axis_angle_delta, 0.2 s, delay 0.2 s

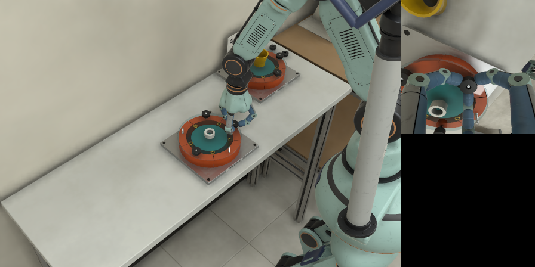R 363 64 895, 0 0 -100, -97 23 0, 22, tips 0 -18 134, 17 10 134, -16 10 134. Base. Camera -186 945 1932, 42 -55 -72, -79 -61 1

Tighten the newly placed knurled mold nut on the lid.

position: -0.1 0.0 -0.1; rotation: -0.12 0.73 -0.67 0.1; gripper: 0.6; thumb: 0.0 0.3 -0.5; index: -0.6 -0.4 -0.6; middle: 0.7 -0.5 -0.6
base: 0.0 0.0 0.0
